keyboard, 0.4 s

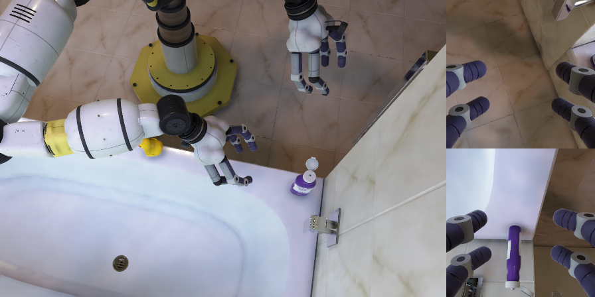R 62 1095 399, 59 80 -12, 17 3 99, 92, tips 30 -59 235, 29 59 235, -29 59 235, -29 -58 234. L 324 938 647, 44 85 -29, -53 -1 -85, 96, tips 29 61 235, 29 -60 235, -29 -60 235, -29 61 235. Camera 1647, 0 92 38, 100 0 0

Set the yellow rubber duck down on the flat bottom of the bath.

R> a87 r4 w27 i2 q1 j9
